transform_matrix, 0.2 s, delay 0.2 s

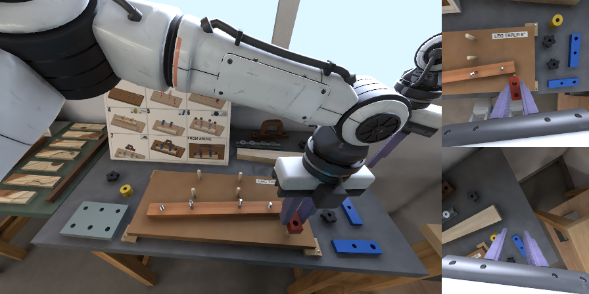R 482 -367 112, 0 0 -100, -64 -77 0, 41. L 322 -145 86, 0 0 -100, 5 -100 0, 23. Base. Camera 153 3 440, 74 3 -67, 3 -100 0
right matrix: 0.765 -0.643 0.003 0.482 -0.643 -0.765 0.000 -0.367 0.002 -0.002 -1.000 0.112; gripper: 0.041
left matrix: 0.999 0.048 -0.002 0.322 0.048 -0.999 -0.001 -0.145 -0.002 0.001 -1.000 0.086; gripper: 0.023
base: 0.000 0.000 0.000

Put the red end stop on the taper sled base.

left matrix: 0.999 0.048 -0.001 0.322 0.048 -0.999 0.000 -0.146 -0.001 0.000 -1.000 0.080; gripper: 0.000
